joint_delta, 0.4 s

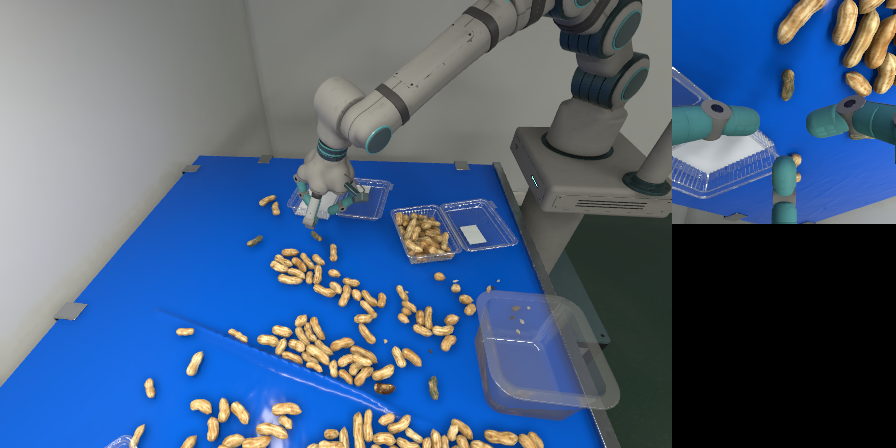R joints -35 46 4 69 -15 53 22, 694 323 876, 25 -8 -96, 91 37 21, 43, tips 0 -32 162, 26 15 161, -27 16 161. Camera 541 916 1384, 14 -73 -67, -99 -14 -5

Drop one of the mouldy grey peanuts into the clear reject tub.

R502518514497478462569498t500502499i499499500m501499500
